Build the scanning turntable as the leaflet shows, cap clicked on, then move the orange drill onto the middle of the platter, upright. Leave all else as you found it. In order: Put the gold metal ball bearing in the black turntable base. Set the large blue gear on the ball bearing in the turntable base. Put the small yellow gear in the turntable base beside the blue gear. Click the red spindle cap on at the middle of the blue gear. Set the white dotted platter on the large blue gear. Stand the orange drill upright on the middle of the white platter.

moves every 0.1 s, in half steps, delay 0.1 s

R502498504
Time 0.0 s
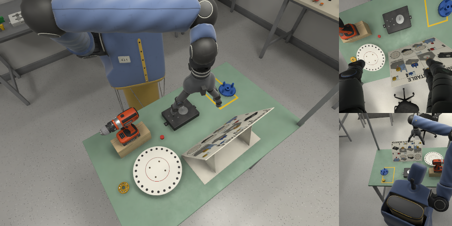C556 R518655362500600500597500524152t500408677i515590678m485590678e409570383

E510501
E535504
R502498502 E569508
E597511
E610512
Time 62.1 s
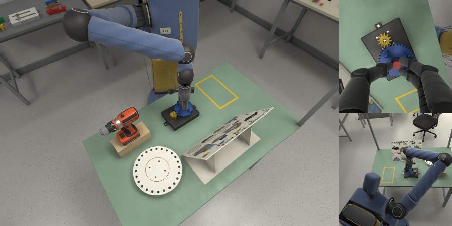C556 R509725414499600506494494600014t500482675i515518678m485519677e407603424

R502448494t500499501i500502500e493474516
R503454484t500498501m500501501e495476514
R503462454496492494500t500497502e487490509
R501470430493482489500e474500506
R495480423491476485500t500498501e462508505
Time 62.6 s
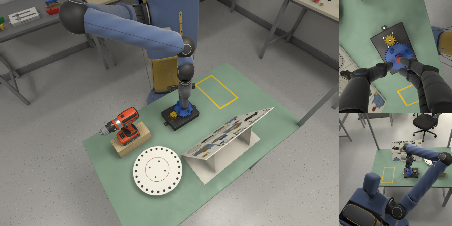C556 R510713406502600504489496599017t500480676i515519678m485520678e404597428

R491484425489474481500
R487484425487472481500
R483484425485472481500t500499500i500501500m500501500
R481486425485472479500
R477488424487472479500e441528508
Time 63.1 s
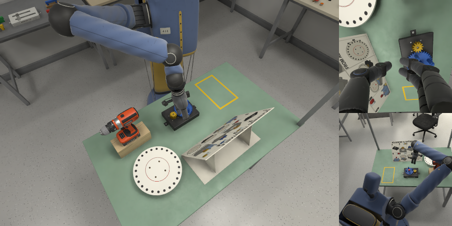C556 R506709384519598497464510593019t500479677i515520678m485520678e390603430

R473494424487472481500
R471496428487472481500
R467498430487472479500
R463496429487474479500
R457498433487474479500
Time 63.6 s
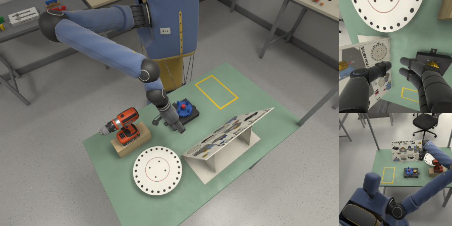C556 R498708363538593495444527578020t500478677i515521678m485521678e376611432

R456502437487472479500e453538507
R452504439485472481500
R448502442485472481500
R444504446487472479500
R440508446489474479500
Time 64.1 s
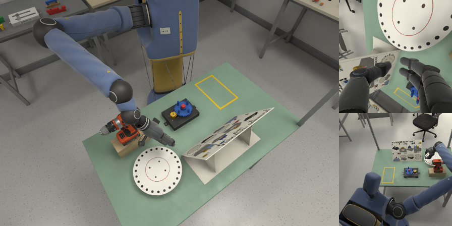C556 R485709345555583497432546557020t500478677i515521678m485521678e365620434

R437510448487474481500
R437514452487472481500
R437514456487472481500
R435516459489474481500
R432518463489474479500
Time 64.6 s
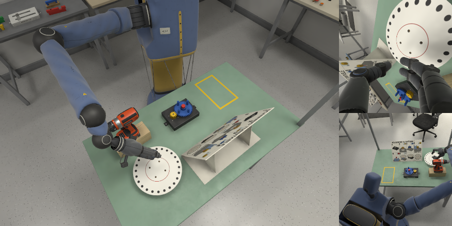C556 R468713331569572506430564532020t500478677i515521678m485521678e361629432

R430520469487472481500
R430522473487472481500
R429526477489472481500
R429530481489472481500
R431532487489472481500
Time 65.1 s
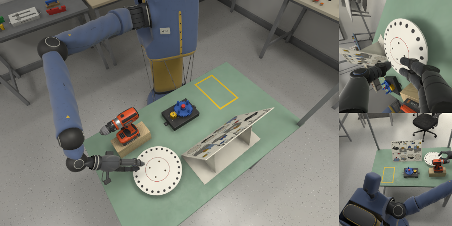C556 R446721322579559520440580504020t500478677i515521678m485521678e365638428

R434538495489472481500
R442546504489474481500
R459556515489476483500
R480560523491478485500
R504546524495486490500
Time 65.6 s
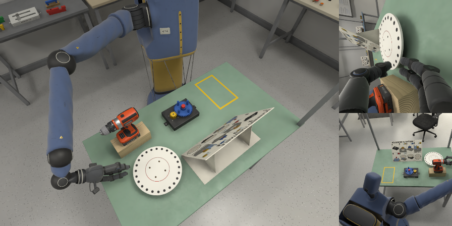C556 R432735324581548534455588483020t500478677i515521678m485521678e369653423

R519528519
R517510513
R508500507
hold
hold
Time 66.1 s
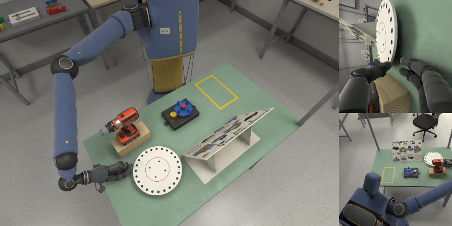C556 R435739326581547535457588481020t500478677i515521678m485521678e368655423

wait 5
R502494504
hold
hold
hold
R519496509
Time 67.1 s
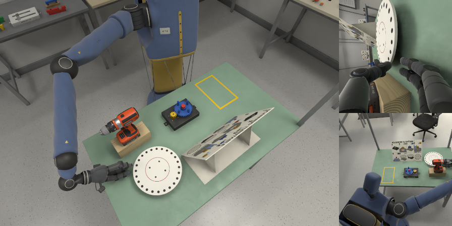C556 R435739326581547535457588481020t500478677i515521678m485521678e368655423

R537498519
R545498523
R547498523
R548498523
R546496523
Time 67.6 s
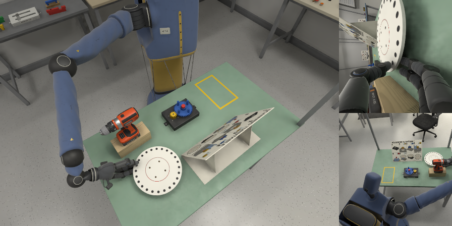C556 R447739332581547536457588481020t500478677i515521678m485521678e366653424

R541494521
R533494516
R525496514
R521496513
R513496509
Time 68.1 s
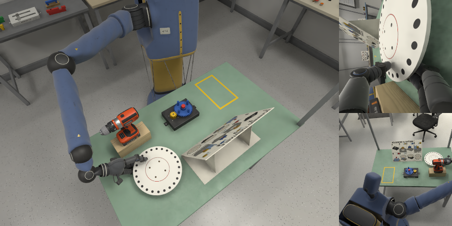C556 R455739336581547536457588481020t500478677i515521678m485521678e365652425

R508496505
hold
hold
hold
Rt500505500i500495500m500495500
hold
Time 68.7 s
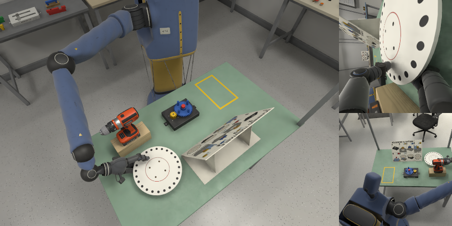C556 R456739336581547535457588481019t500479677i515520678m485520678e365652425

Rt500505500i500495500m500495500
Rt500505500i500495500m500495500
Rt500501500i500495500m500495500
Ri500501500m500495500
Rt500505498i500497499m500497499
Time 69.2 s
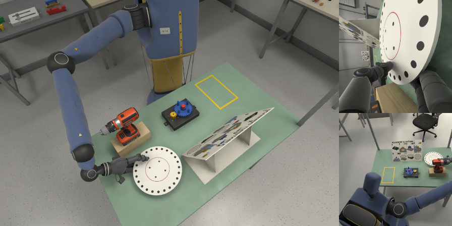C556 R456739336581547535457588481009t500483677i515515678m485513679e365652425

Rt500516494i500491496m500491496
R502494504500500496500t500524489i500483493m500484493
R500490504503500488500t500526487i500481492m500482491
R498486502504498478500i500481492m500481491
R500482502506498468500
R500482502506498464500
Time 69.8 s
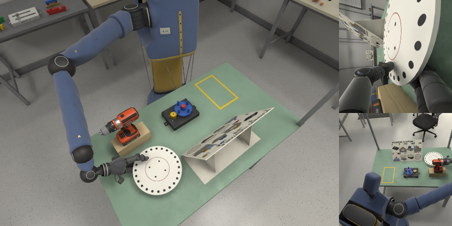C556 R456737336586536537468593483003t500486676i515513677m485511677e362663426

R498480502507498462500m500485494
R500472502507500464500
R500464502506500466500m500488495
R500454504506500468500
R502454502504500472500m500490496
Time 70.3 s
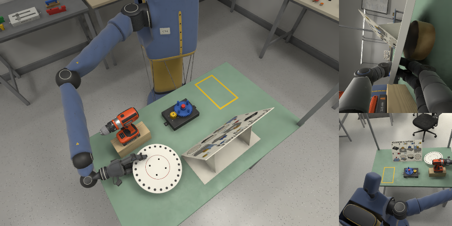C556 R456729336592506540499599489002t500485677i515512677m485508675e359685429

R502458502504500476500
R504464504503498480500
R502474504503500486500
R504486502501500492500
hold
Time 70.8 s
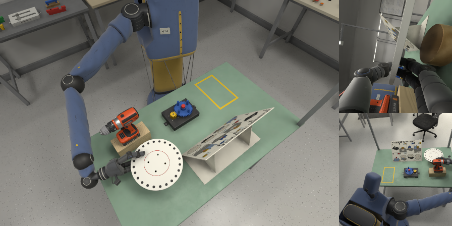C556 R455721336591490540514599493002t500486677i515512677m485508675e359693431

hold
Rt500526486m500490497
hold
hold
R506470506
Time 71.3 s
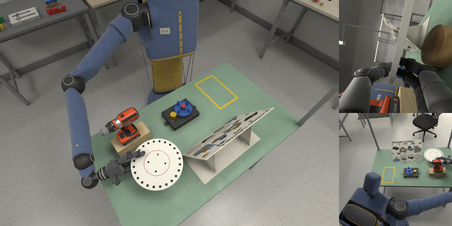C556 R456721336591489540515599492002t500486677i515512677m485508676e359694431

R511440511
R519414515
R525402520
R526394524
R530396526
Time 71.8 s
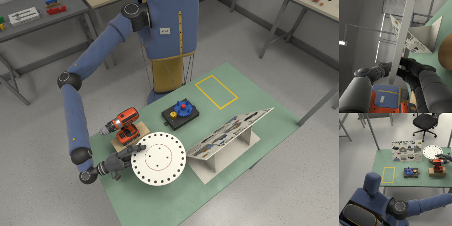C556 R460702339591489540515599492002t500486677i515513677m485508676e353687433

R532396528
R534398530
R536400533i500481492m500491497
R536402535e498496500
R535402541e500504502
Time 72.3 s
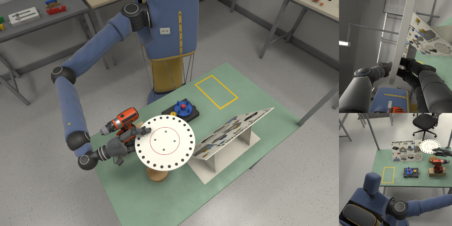C556 R470672348591489540515599492002t500486677i515513677m485508676e349681436

R539406545e500506500
R545410551e498504504
R550412558498502498500
R552420564498508498500
R549430572500512498500
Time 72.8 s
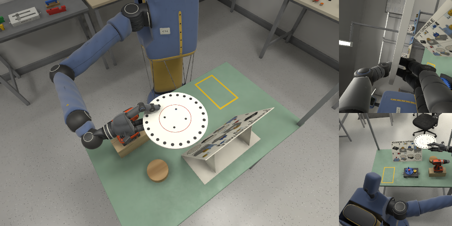C556 R482649362592490538514599491002t500486677i515513677m485508676e346682438

R548448584500514498500
R546466593498514498500
R543492597498516498500
R539514597498516498500
R534536595500516498500
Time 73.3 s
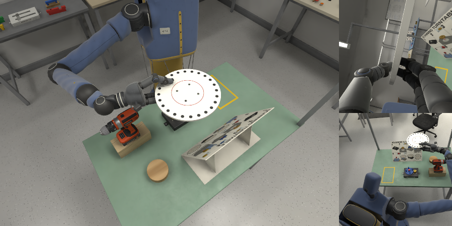C556 R494643383596490526513599489002t500486677i515513677m485508676e336688448

R526554590500516498500
R520570584498516498500
R517578577498514498500
R513582573498514498500
R509586569498516500500t500526485m500492497
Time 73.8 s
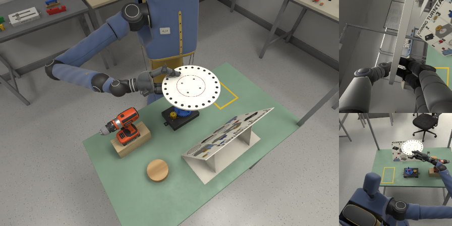C556 R500660405599490511511599487002t500486677i515513677m485509676e324693463

R508588563498516500500
R506590559500514500500
R504590552498514500500e471504546
R503592550498514500500
R501594548498514500500
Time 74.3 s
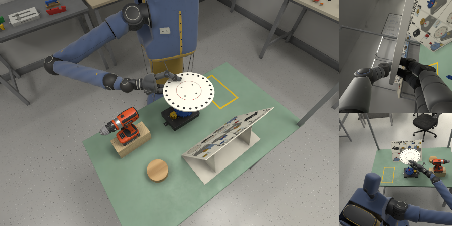C556 R501685420599491496509599485002t500486676i515513677m485509676e316696476

R499594546498514500500
R497588542498514500500
R500580536498512500500
R500562526498510500500
R501546516498506500500
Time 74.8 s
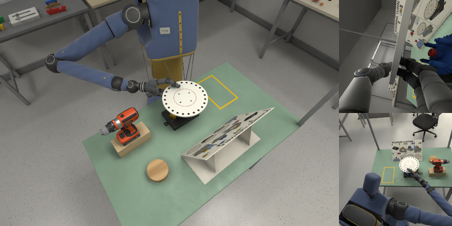C556 R500710430598491483507598484002t500487676i515513677m485509676e314702483

R501536514498504500500
R501530512498504500500
R501520510
R502512506
R502508502
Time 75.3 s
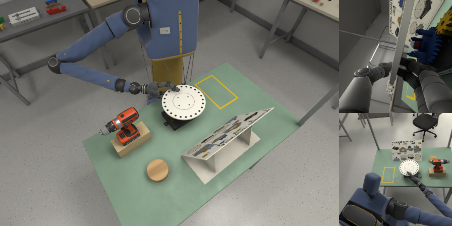C556 R499719433597491479506598483002t500487676i515513677m485509676e314706485

R502510502
R502510504i500479491m500491498
R500508504
hold
R502500502
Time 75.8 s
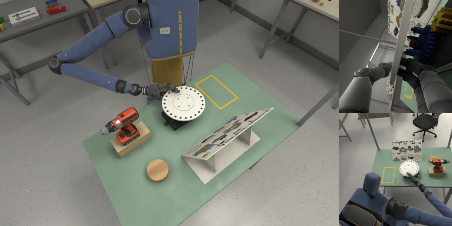C556 R499722433597491479506598483002t500487676i515513677m485510677e314707485

hold
hold
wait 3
R502498502
hold
hold
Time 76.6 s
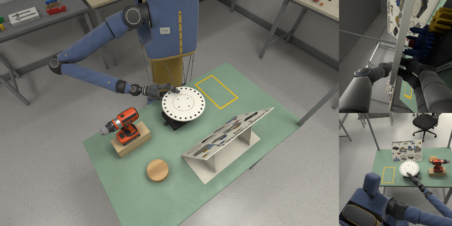C556 R499723433597491479506598483002t500487676i515513677m485510677e314707485

hold
R502502502502500500500
R502510502504502500500
R502512504
R502508504
R502506502
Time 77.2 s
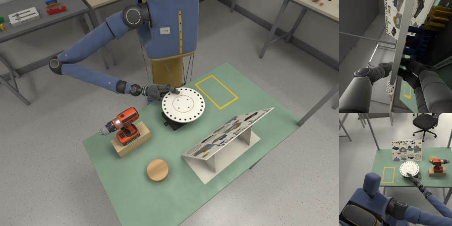C556 R499725433597492478505599486002t500487676i515513677m485510677e315708486

R502506500
R502504500
R502500502
R502498502
hold
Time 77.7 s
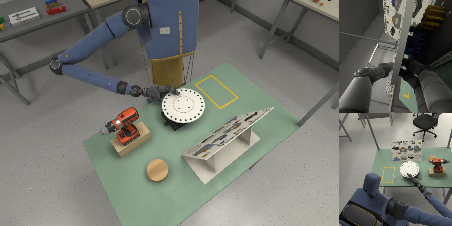C556 R499727433597492478505599486002t500487676i515513677m485510678e315709486

hold
R502498502500500500500t500513494i500489496m500495498
Rt500500501i500499500m500499500
Rt500499500i500501500m500501500
Rt500498499i500503500m500503500
Rt500497499i500504500m500504500
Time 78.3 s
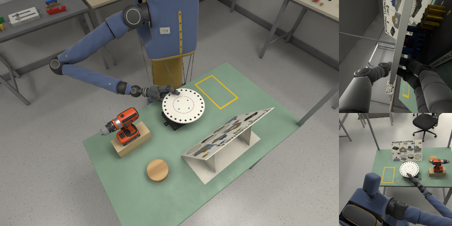C556 R499727433597492478505599486006t500484677i515514678m485511678e315709486

Rt500493499i500509500m500511500
Rt500491500i500507500
Rt500494500
hold
hold
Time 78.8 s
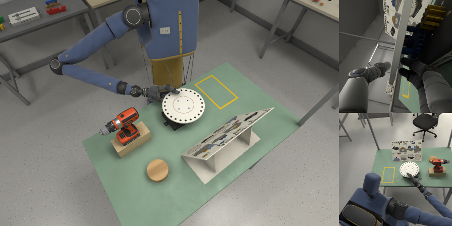C556 R499727433597492478505599486024t500476676i515522678m485522678e315709486

hold
hold
R483498519
R463500536
R451498545
R451496543
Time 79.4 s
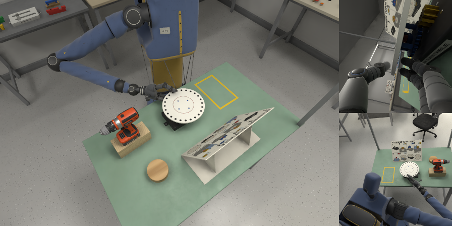C556 R492727439597492478505599486025t500476676i515523678m485522678e310701492

R459496537
R470498528
R485498517
hold
hold
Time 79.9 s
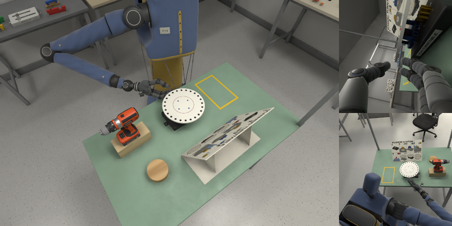C556 R485727445597492478505599486025t500476676i515523678m485522678e305693497

hold
R502496502
R502488502e498482498
R502474502e498468498
R502460502e498458502
R502450502e498452506
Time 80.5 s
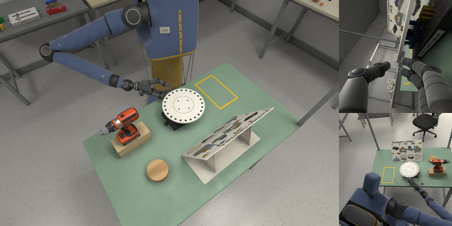C556 R485723445597491478505599486025t500476676i515523678m485522678e305688497

R502446502i500499500e498448504
R502452502e498450504
R502456502e498452504
R502454502e498450504
R502454502e498450502
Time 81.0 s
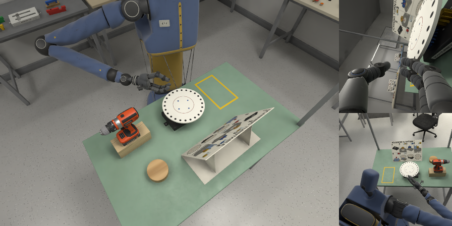C556 R485710445597492478505599486024t500476676i515522678m485522678e305675497

R502458502e498452502
R502466502e500458502
R502478502e498470502
hold
hold
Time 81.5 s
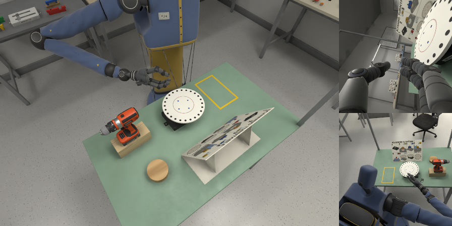C556 R485702445597492478505599486024t500476676i515522678m485522678e306667497

hold
hold
hold
R509482489502500502500
R520464471504502504500
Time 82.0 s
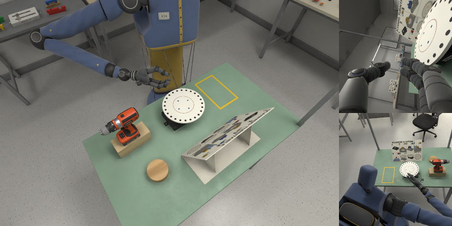C556 R486700443597493478504599487024t500476676i515522678m485522678e306667496

R536456450507506513500
R549454433515510521500
R555456424518510525500e530528450
R556458420518512525500e542552441
R550460419518512527500e553562430
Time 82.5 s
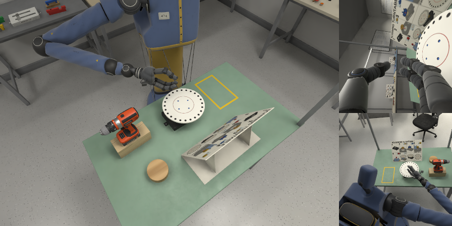C556 R499690425595512471487599500024t500476676i515522678m485522678e314676483

R545460423518512527500t500497500i500504500m500504500e566564416
R537464428516512523500t500488500i500512500m500512500e572550415
R530468438513510521500t500480500i500520500m500520500e566518416
R526470444511510519500t500475500i500526500m500526500
R524468444513510519500t500475500i500526500m500526500
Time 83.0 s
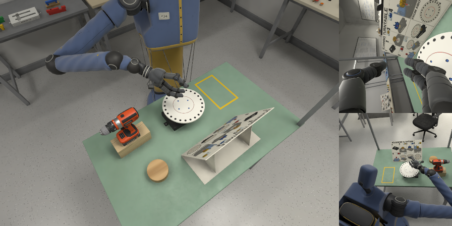C556 R507682405588534466469594515059t500458676i515540678m485540678e333686460

R522466439513510521500
R520466439513508521500
R515464435515510521500
R509458428515510521500
R503454426514510523500
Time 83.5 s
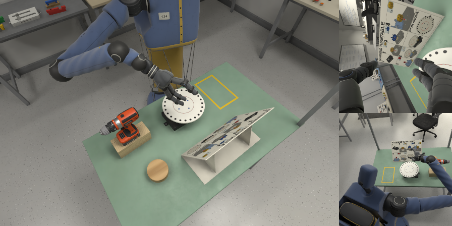C556 R511674386577553465455584530094t500441676i515557678m485557678e351674438

R489450423516512525500
R473448424518512527500
R453448429518514529500
R438454440518512527500e530408472
R438464462514510523500e505406490
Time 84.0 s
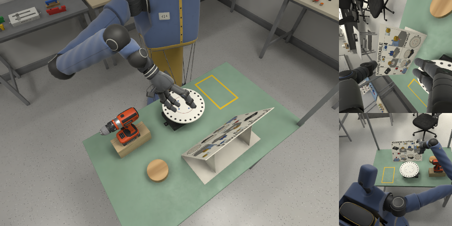C556 R501662366559575469442565549094t500441676i515558678m485558678e365651425

R445474480511508519500
R449478486511508517500e479400515
R447482488511508519500e474388522
R442480492511508519500e478396525
R442484496511508517500e484408525
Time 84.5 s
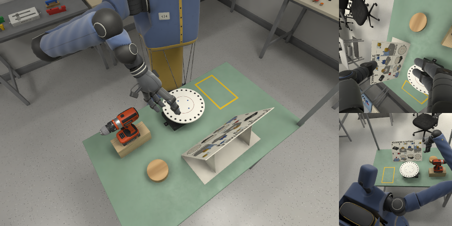C556 R484657361542587475436548560094t500441676i515558678m485558678e360624428

R440486498511508517500e484410529
R436492500513508519500e490410529
R434494501513508519500e494410532
R431496505513508519500e498410534
R427498511513508519500e502414534
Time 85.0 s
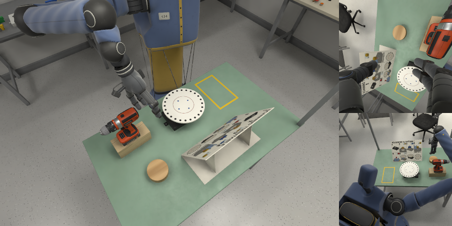C556 R466656361528594482435532569094t500441676i515558678m485558678e357598437

R425500513515510521500e508416533
R419508514516510523500e518414531
R415520518518510525500e526414530
R418534520516512525500e532422524
R429544517514510523500e537434517
